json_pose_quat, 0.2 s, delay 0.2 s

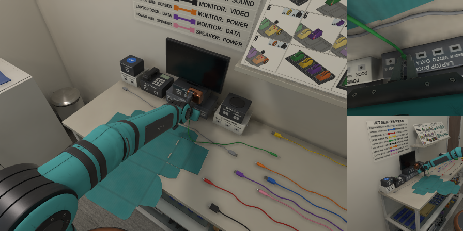R 815 139 860, 75 11 -65, -14 99 0, 9. Camera 226 -213 1555, 53 43 -73, 66 -76 3
{"arm": {"position": [0.815, 0.139, 0.860], "rotation": [0.417, -0.065, 0.906, 0.030], "gripper": 0.009}}

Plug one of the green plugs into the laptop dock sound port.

{"arm": {"position": [0.813, 0.138, 0.864], "rotation": [0.420, -0.065, 0.905, 0.030], "gripper": 0.020}}
